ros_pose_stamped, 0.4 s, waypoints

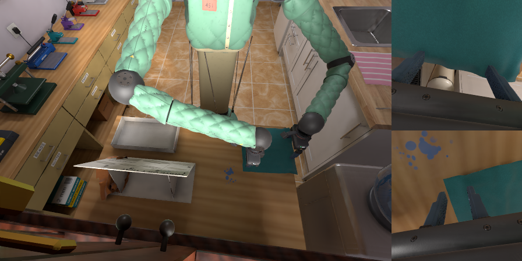R 683 184 70, 0 0 -100, -100 0 0, 36. L 569 406 31, 0 -1 -100, -100 0 0, 107. Base. Camera 1025 19 868, -52 -10 -85, -11 99 -5
right_pose: {position: {x: 0.6828, y: 0.1841, z: 0.0701}, orientation: {x: -0.707, y: 0.707, z: -0.002, w: 0.001}}
right_gripper: {position: 0.0357}
left_pose: {position: {x: 0.5688, y: 0.4062, z: 0.0307}, orientation: {x: 0.707, y: -0.707, z: 0.002, w: 0.002}}
left_gripper: {position: 0.1066}
base: {forward: 0.0000, left: 0.0000, turn_left: 0.000}

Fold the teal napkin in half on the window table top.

right_pose: {position: {x: 0.6835, y: 0.1835, z: 0.0697}, orientation: {x: -0.707, y: 0.707, z: -0.001, w: 0.001}}
left_pose: {position: {x: 0.6193, y: 0.4008, z: 0.0504}, orientation: {x: 0.707, y: -0.707, z: 0.002, w: -0.001}}
left_gripper: {position: 0.0587}
base: {forward: -0.0001, left: 0.0000, turn_left: 0.000}
